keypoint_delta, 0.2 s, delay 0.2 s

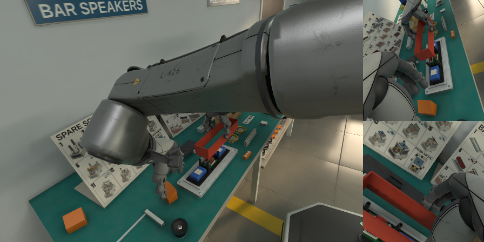R 94 427 634, 0 100 1, -78 0 63, 54, tips 13 14 134, 25 84 135, 7 85 135, -11 85 131. L -64 347 333, 0 100 0, -30 0 -95, 66, tips 12 -10 134, 26 -92 135, 7 -92 135, -11 -44 71. Base. Camera 565, -5 49 87, 99 11 0

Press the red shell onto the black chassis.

R459510461487499508509499489t502531494i499483497m499491498r500496500 L500500500499500495502500504t500500500i500500500m500500500r500500500 B500500500
